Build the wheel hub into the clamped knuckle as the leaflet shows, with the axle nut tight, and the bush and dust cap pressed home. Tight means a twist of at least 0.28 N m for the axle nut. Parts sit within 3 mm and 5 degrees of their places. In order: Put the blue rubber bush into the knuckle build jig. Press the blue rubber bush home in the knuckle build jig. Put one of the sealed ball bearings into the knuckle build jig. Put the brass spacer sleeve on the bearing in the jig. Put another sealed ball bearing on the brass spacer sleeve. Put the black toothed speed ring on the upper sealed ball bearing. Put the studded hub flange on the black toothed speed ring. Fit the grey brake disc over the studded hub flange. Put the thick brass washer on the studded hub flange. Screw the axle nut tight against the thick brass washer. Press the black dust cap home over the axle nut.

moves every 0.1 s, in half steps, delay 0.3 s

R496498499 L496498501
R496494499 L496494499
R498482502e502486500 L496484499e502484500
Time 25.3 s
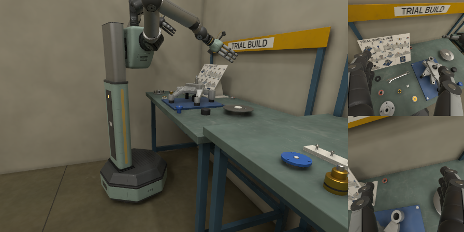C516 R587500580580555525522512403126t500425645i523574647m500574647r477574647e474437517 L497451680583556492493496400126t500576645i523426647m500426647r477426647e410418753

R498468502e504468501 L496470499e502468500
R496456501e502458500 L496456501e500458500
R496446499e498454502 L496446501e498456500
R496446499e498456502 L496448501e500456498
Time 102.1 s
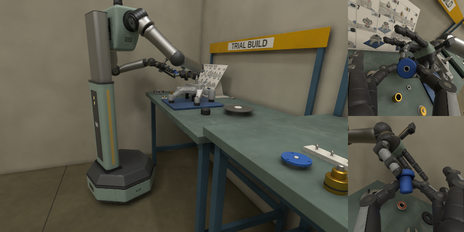C516 R507534692437500578574468559020t500480645i523577645m500518646r477578645e506504581 L501532697588532466483454413033t500527644i523415642m500476646r477413641e368531702

Ri500502499m500501500r500502499 L496498499
R501500494t500495500i500503499m500506500r500503499
R510504487t500491500i500514493m500509500r500513493
R521510479i500517491r500514492
R530514470t500495500i500516490r500513492
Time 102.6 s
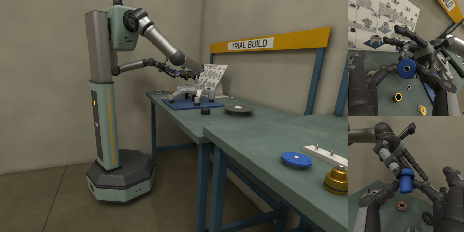C516 R507534692437500578574469560024t500478644i523578645m500520646r477579645e507504581 L500532697588532466483454413033t500527644i523417643m500476646r477413641e368531702

R531514468i500511492r500511492
R524512475i500505496r500508493
R512506486i500506494
R503500494500500498500i500504496r500504497
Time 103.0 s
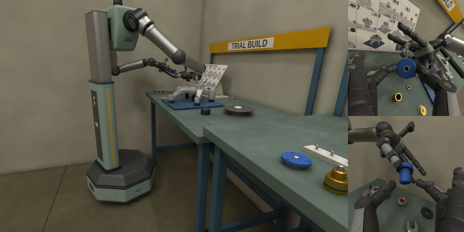C516 R513537687437500578574469559040t500470644i523596635m500528646r477594637e510500582 L500532697588532466483454413033t500527644i523417643m500476646r477413641e368531702

Ri500504497
Ri500502498
R496498499i500504496r500504496
R496488499498504502500i500502498r500504496 L503498508500500502500
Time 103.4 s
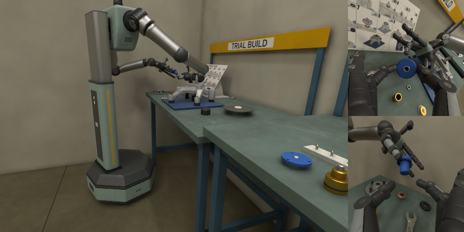C516 R516539684437500578574468559040t500470644i523599632m500528646r477597634e511499582 L500532697588532466483454413033t500527644i523417643m500476646r477413641e368531702

R496470499497508504500 L511496520501498504500
R498456500495516503500 L523494538505496511500
R502448498491524505500 L537494554508494517500
R516448498489530509500 L547492569509494519500
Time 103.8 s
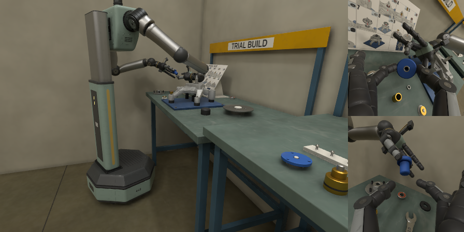C516 R516537684439500579575469558040t500470644i523602629m500528646r477599633e509501578 L501532698588533466483454413033t500527644i523417643m500476646r477413641e370531704

R538452501489532509500 L550490576511494522500
R562456505491532509500 L553490582511492524500
R580460507491532509500 L553490584511492522500
R590464509491530507500 L549490584511494522500
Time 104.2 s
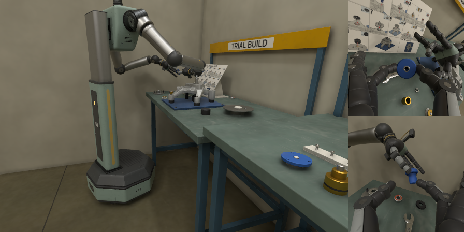C516 R518527684454504589586477546040t500470644i523603629m500528646r477599633e498506566 L510531711584546472492458409033t500527644i523417643m500476646r477413641e385525716

R594470509491526507500 L543490585511492524500
R596472507491526507500 L535490584511492524500
R596472505491528507500 L527490581512492526500
R591472499489530507500 L516488575514490528500
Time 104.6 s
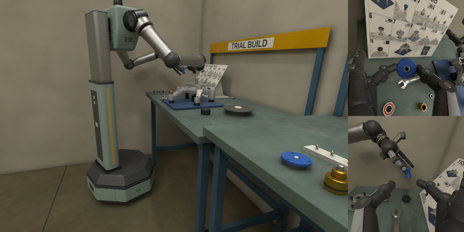C516 R537519686474508596595484527040t500470644i523603629m500528646r477599633e499506566 L522530729577561480504466406033t500527644i523417643m500476646r477413641e402513728

R582472489489532507500 L507490564514490528500
R572470478489534509500e505490491 L500490561514490530500
R557470472489534509500 L493490562516490531500
R541474469487534508500 L491490565516490529500e550428507
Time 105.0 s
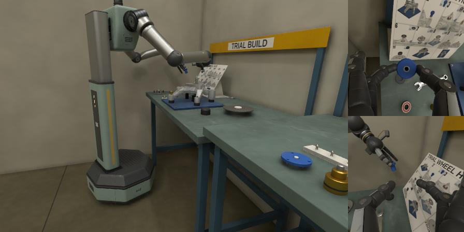C516 R559514686494515599599491507040t500470644i523603629m500528646r477599633e502504568 L528529747564577492516477404033t500527644i523417643m500476646r477413641e415497736

R524480471487534508500 L489492565514492526500e548432501
R514482472489532509500 L490494553511494524500e541442496
R508482469489532509500 L491494537508494517500e529458496
R505480464489534509500 L493496519505496509500
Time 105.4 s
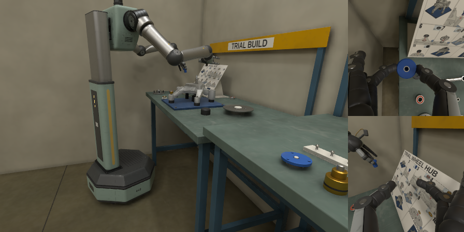C516 R571509680517524595598498483040t500470644i523603629m500528646r477599633e500503563 L527528761546589505526492404033t500527644i523417643m500476646r477413641e425482738

R499480462489534507500 L495496507
R496480459487532508500
R494480455487532508500
R493480451489532509500
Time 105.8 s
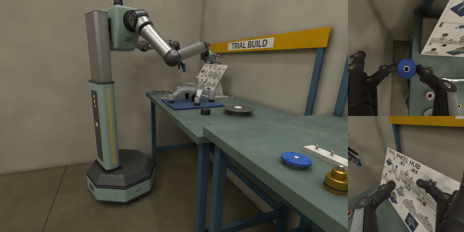C516 R574506673538534586591501459040t500470644i523603629m500528646r477599633e496504558 L526528769536593511530499405033t500527644i523417643m500476646r477413641e428477737

R493480449489532509500
R493480451487532508500
R495478453489530509500e508514531
R495480461491526507500e494560588
